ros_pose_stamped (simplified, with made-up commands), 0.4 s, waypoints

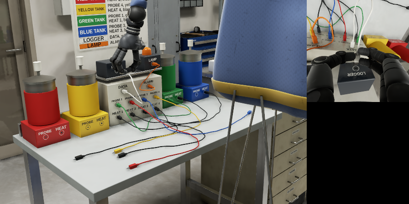R 839 -223 253, 22 14 -96, 12 98 17, 6, tips 0 -17 158, 15 9 161, -15 14 160. Base. Camera -270 896 575, 62 -73 -28, -77 -64 -3
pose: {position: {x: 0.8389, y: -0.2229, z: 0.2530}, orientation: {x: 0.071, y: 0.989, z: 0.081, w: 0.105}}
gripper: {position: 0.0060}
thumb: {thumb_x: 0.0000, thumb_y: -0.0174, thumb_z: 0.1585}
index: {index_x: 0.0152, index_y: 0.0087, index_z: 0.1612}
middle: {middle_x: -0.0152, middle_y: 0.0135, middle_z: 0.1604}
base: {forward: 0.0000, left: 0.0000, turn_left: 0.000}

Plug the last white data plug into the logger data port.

pose: {position: {x: 0.8413, y: -0.2238, z: 0.2537}, orientation: {x: 0.074, y: 0.989, z: 0.075, w: 0.106}}
gripper: {position: 0.0000}
thumb: {thumb_x: 0.0000, thumb_y: -0.0099, thumb_z: 0.1549}
index: {index_x: 0.0152, index_y: 0.0018, index_z: 0.1568}
middle: {middle_x: -0.0152, middle_y: 0.0064, middle_z: 0.1568}
